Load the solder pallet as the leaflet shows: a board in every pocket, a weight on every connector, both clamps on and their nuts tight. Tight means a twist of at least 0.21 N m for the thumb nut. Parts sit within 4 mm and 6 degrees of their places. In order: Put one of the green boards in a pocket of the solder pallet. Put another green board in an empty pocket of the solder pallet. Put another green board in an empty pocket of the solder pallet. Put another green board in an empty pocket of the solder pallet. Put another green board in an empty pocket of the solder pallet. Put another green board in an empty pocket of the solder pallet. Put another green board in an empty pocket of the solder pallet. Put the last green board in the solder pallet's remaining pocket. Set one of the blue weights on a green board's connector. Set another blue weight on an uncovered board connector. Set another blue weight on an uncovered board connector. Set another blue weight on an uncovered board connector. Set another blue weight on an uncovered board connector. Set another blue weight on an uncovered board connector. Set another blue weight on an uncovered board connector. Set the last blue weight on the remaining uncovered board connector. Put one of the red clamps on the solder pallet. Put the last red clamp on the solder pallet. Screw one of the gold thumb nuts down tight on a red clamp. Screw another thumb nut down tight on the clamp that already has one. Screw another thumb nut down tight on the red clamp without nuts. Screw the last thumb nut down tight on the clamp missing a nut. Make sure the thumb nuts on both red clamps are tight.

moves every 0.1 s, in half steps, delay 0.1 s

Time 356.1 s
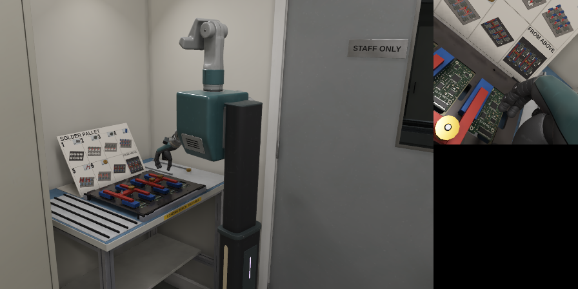C515 R438640681497600501417497555042t515518624i524575625m506575625r490540566l478539559e542608659

R550516595501518502500
R550516592503518500500
R549514593503518500500
R550514595501518502500
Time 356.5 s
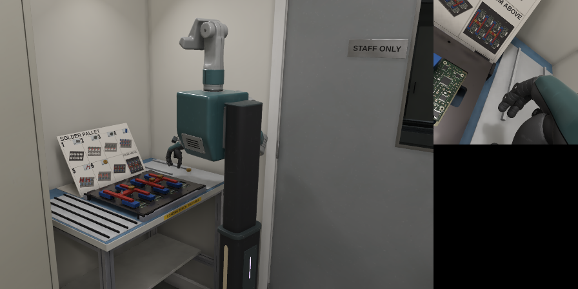C515 R449644702496600502425496566042t515518624i524575625m506575625r490540566l478539559e549603660

R549518593501516502500
R547522587501514502500
R541526576503510500500
R527528552503506500500
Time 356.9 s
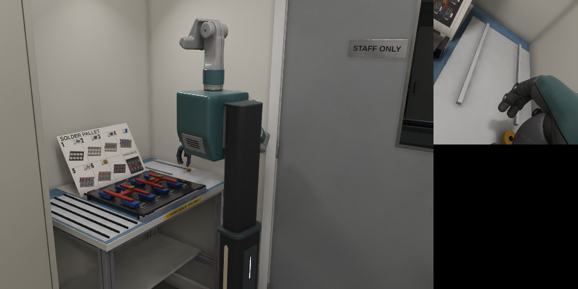C515 R459648723495600502433495574042t515518624i524575625m506575625r490540566l478539559e551601662

R513526525
R505514507
hold
hold
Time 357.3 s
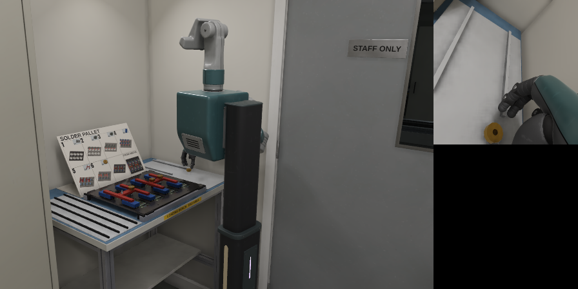C515 R463654731494600503435494576042t515518624i524575625m506575625r490540566l478539559e550601662

R500498497
R500500497
R500508497t500504501i500495500m500495500
R501522494500502500500
R501528494t500504500i500495500m500495500
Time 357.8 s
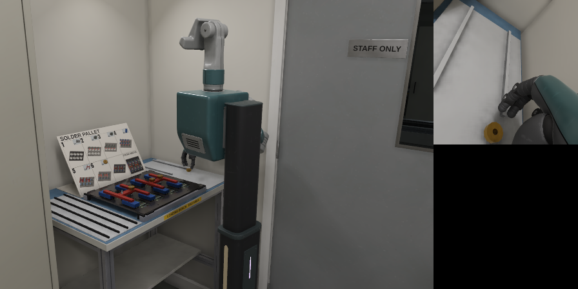C515 R463654731494600503435494576040t515519624i524574625m506574625r490540566l478539559e550601662

R499520496t500505500i500495500m500495500
R499510496t500505500i500495500m500495500
Rt500504500i500495500m500495500
Rt500505500i500495500m500495500
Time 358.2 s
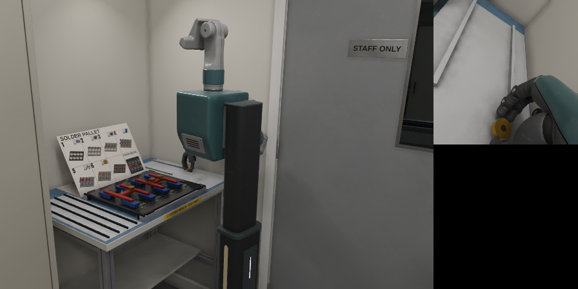C515 R463659731494600503436494576027t515525625i524567625m506567625r490540566l478539559e549603661

Rt500505500i500495500m500495500
Rt500501500i500495500m500499500
Ri500494500
Rt500507498i499498499m500497498
